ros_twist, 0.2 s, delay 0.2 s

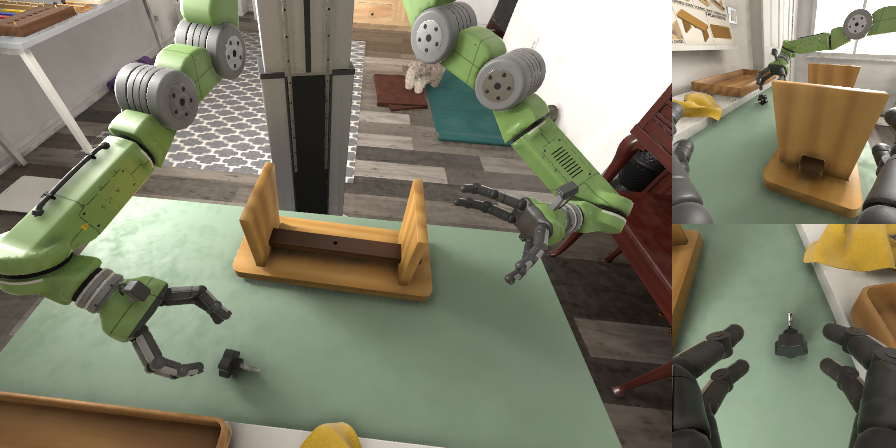R 622 -276 76, 36 73 -58, 90 -44 0, 69, tips 19 -43 147, 18 42 147, -18 43 146, -18 -43 147. L 558 212 167, 0 -100 0, -100 0 0, 126, tips 18 91 135, 18 -91 136, -18 -91 136, -18 91 136. Base. Camera 850 -134 572, -65 17 -74, 21 98 4

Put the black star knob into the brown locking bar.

right_twist: {linear: {x: -0.011, y: -0.002, z: 0.007}, angular: {x: 0.00, y: -0.01, z: 0.00}}
right_gripper: {position: 0.069}
right_thumb: {thumb_x: 0.000, thumb_y: 0.000, thumb_z: 0.000}
right_index: {index_x: 0.000, index_y: 0.000, index_z: 0.000}
right_middle: {middle_x: 0.000, middle_y: 0.000, middle_z: 0.000}
right_ring: {ring_x: 0.000, ring_y: 0.000, ring_z: 0.000}
left_twist: {linear: {x: -0.012, y: -0.003, z: 0.008}, angular: {x: 0.00, y: 0.00, z: 0.00}}
left_gripper: {position: 0.126}
left_thumb: {thumb_x: 0.000, thumb_y: 0.000, thumb_z: 0.000}
left_index: {index_x: 0.000, index_y: 0.000, index_z: 0.000}
left_middle: {middle_x: 0.000, middle_y: 0.000, middle_z: 0.000}
left_ring: {ring_x: 0.000, ring_y: 0.000, ring_z: 0.000}
cmd_vel: {linear: {x: -0.005, y: -0.001}, angular: {z: 0.00}}
